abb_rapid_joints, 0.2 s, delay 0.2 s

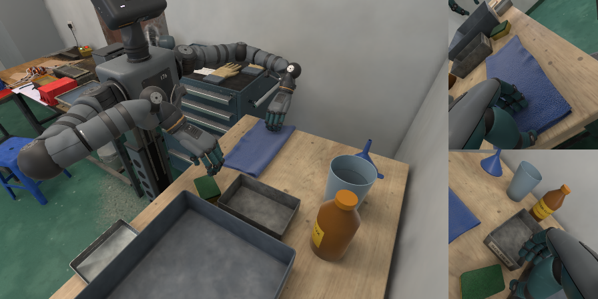R joints 100 59 -83 133 -107 79 -118, 396 -125 154, 0 0 -100, 97 26 0, 40, tips 15 19 124, 21 74 125, 4 74 125, -13 75 121, -28 77 109. L joints 67 71 -73 82 121 -81 -87, 398 307 22, 0 -1 -100, 2 100 -1, 40, tips 15 -19 124, 21 -74 125, 4 -74 125, -13 -75 122, -28 -77 109. Torso joints 739. Camera 741 -482 628, -46 60 -65, 82 57 -6
T_ROB_R: MoveAbsJ [100.3,58.9,-83.0,133.1,-107.5,79.3,-118.4], vmax, fine, tool0;
T_ROB_R: g_MoveTo 40.5;
T_ROB_R: Set_thumb [14.9,19.0,124.3];
T_ROB_R: Set_index [21.0,74.4,125.2];
T_ROB_R: Set_middle [4.0,74.4,125.1];
T_ROB_R: Set_ring [-12.6,75.1,121.4];
T_ROB_R: Set_little [-27.7,76.7,109.5];
T_ROB_L: MoveAbsJ [67.1,71.2,-72.7,81.7,120.9,-80.5,-86.6], vmax, fine, tool0;
T_ROB_L: g_MoveTo 40.1;
T_ROB_L: Set_thumb [15.1,-19.0,124.3];
T_ROB_L: Set_index [20.8,-73.7,125.3];
T_ROB_L: Set_middle [4.0,-74.4,125.3];
T_ROB_L: Set_ring [-12.7,-74.7,121.7];
T_ROB_L: Set_little [-27.8,-77.0,109.2];
Set_torso [739.4];

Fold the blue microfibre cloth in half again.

T_ROB_R: MoveAbsJ [100.4,58.9,-83.0,132.9,-107.3,79.4,-118.5], vmax, fine, tool0;
T_ROB_R: g_MoveTo 40.7;
T_ROB_R: Set_thumb [15.0,18.8,124.3];
T_ROB_R: Set_middle [4.0,74.2,125.4];
T_ROB_R: Set_ring [-12.6,75.3,121.4];
T_ROB_R: Set_little [-27.7,77.3,108.7];
T_ROB_L: MoveAbsJ [67.7,71.2,-74.0,81.4,121.3,-80.0,-87.1], vmax, fine, tool0;
T_ROB_L: g_MoveTo 40.7;
T_ROB_L: Set_thumb [15.3,-18.9,124.3];
T_ROB_L: Set_index [20.8,-74.7,125.3];
T_ROB_L: Set_middle [3.8,-74.0,125.2];
T_ROB_L: Set_ring [-12.8,-74.9,121.7];
Set_torso [738.0];
